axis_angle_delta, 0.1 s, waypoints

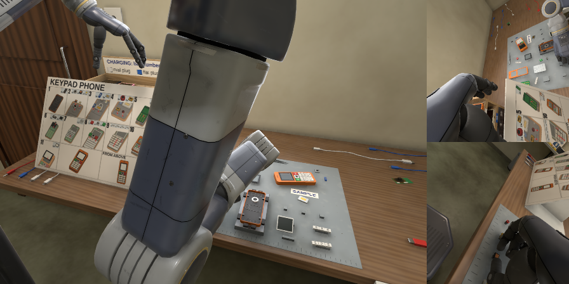R 272 -94 826, 0 0 -100, -1 100 0, 4, tips 17 33 106, 18 61 108, 6 43 74, -10 40 66, -22 39 59. L 429 196 1153, 0 0 -100, -42 91 0, 96, tips 15 12 123, 21 -106 124, 4 -106 125, -13 -107 122, -28 -104 102. Base. Camera -141 -245 1294, 83 25 -49, 29 -96 1

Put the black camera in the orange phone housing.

right position: 0.0 0.0 0.1; gripper: 0.0; thumb: 0.0 0.4 0.0; index: 0.0 -0.5 0.0; middle: 0.0 0.0 0.0; ring: 0.0 0.0 0.0; little: 0.0 0.0 0.0
left position: 0.1 -0.1 0.0; rotation: 0.43 0.26 0.87 0.7
base: 0.0 0.1 0.0
